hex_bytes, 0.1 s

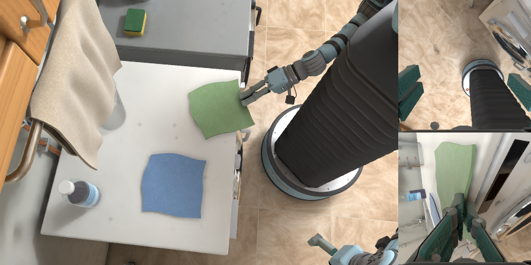R 141 947 442, -82 50 -27, 47 87 16, 3. L 284 756 -52, 0 100 0, -63 0 78, 120. Camera 963, -1 95 33, 100 1 0

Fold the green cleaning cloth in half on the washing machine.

800800800800800800FFF800800800800800800000
